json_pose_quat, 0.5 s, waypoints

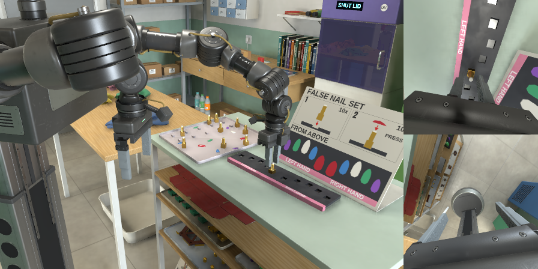R 362 -136 1097, 0 0 -100, 0 -100 0, 110. L 663 294 910, 0 0 -100, 62 78 0, 28. Base. Camera 685 -816 1489, -22 89 -40, 97 23 -1
{"right": {"position": [0.362, -0.136, 1.097], "rotation": [0.000, -1.000, 0.000, 0.000], "gripper": 0.110}, "left": {"position": [0.663, 0.294, 0.910], "rotation": [0.000, -0.329, -0.944, -0.001], "gripper": 0.028}, "base": [0.000, 0.000, 0.000]}

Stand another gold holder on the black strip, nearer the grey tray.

{"right": {"position": [0.361, -0.136, 1.097]}, "left": {"position": [0.563, 0.334, 0.935], "rotation": [0.002, -0.419, -0.908, -0.001], "gripper": 0.034}, "base": [0.000, 0.000, -0.001]}
